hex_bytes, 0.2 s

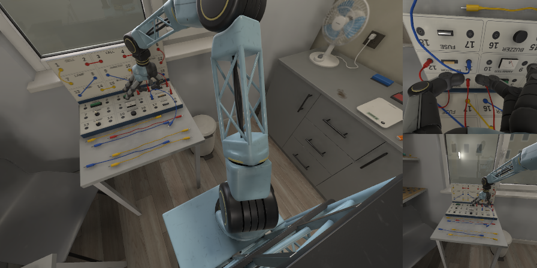R -287 588 749, -11 98 14, -91 -4 -41, 21, tips 0 -23 158, 30 121 160, 0 21 160, -30 121 160. Base. Camera 692, 0 80 60, 100 0 0

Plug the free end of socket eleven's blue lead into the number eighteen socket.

8D67EF5AE7D885D80BDB6800800800800800800800800800800800800800800800
